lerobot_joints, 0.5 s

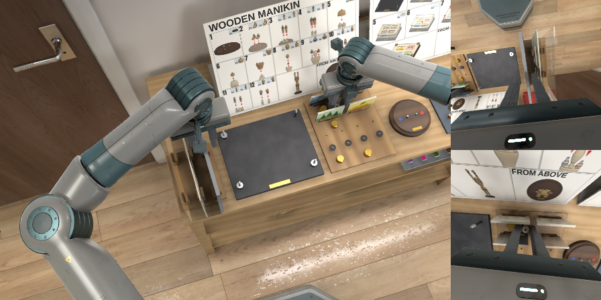R joints 83 36 -99 76 88 -76 45, 706 -278 29, -1 0 -100, -8 -100 0, 26. L joints 92 29 -81 97 93 -99 -112, 620 124 234, 0 0 -100, -1 100 0, 32. Torso joints 666. Base. Camera 218 136 1233, 35 -5 -94, -28 -96 -5
{"right_j1.pos": 83.0, "right_j2.pos": 36.0, "right_j3.pos": -98.6, "right_j4.pos": 75.7, "right_j5.pos": 87.7, "right_j6.pos": -76.3, "right_j7.pos": 45.0, "right_grip.pos": 20, "left_j1.pos": 91.8, "left_j2.pos": 29.1, "left_j3.pos": -81.1, "left_j4.pos": 96.5, "left_j5.pos": 92.7, "left_j6.pos": -99.4, "left_j7.pos": -111.7, "left_grip.pos": 25, "t1.pos": 666.4, "forward.pos": 0.0, "left.pos": 0.0, "turn_left.pos": 0.0}

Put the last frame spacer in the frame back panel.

{"right_j1.pos": 82.9, "right_j2.pos": 35.9, "right_j3.pos": -98.6, "right_j4.pos": 75.6, "right_j5.pos": 87.6, "right_j6.pos": -76.3, "right_j7.pos": 44.9, "right_grip.pos": 0, "left_j1.pos": 91.8, "left_j2.pos": 29.1, "left_j3.pos": -81.1, "left_j4.pos": 96.5, "left_j5.pos": 92.7, "left_j6.pos": -99.4, "left_j7.pos": -111.7, "left_grip.pos": 25, "t1.pos": 666.4, "forward.pos": -0.1, "left.pos": 0.1, "turn_left.pos": 0.0}
